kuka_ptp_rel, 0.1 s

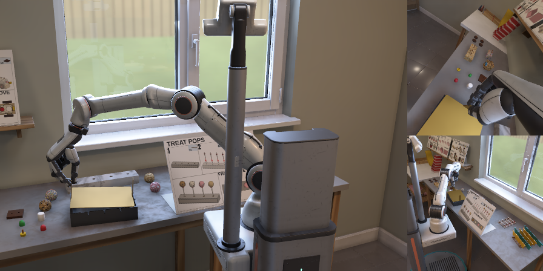R joints -57 45 58 -3 66 -56, 418 653 151, 0 -22 -98, 2 98 -22, 0, tips 22 56 176, 34 74 179, 8 74 177, -14 61 80, -31 59 72. Torso joints 481. Base. Camera -1197 548 832, 92 -24 -30, -25 -97 2

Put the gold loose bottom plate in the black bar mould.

PTP_REL {A1 0.01, A2 0.03, A3 0.34, A4 0.37, A5 -0.58, A6 0.01}
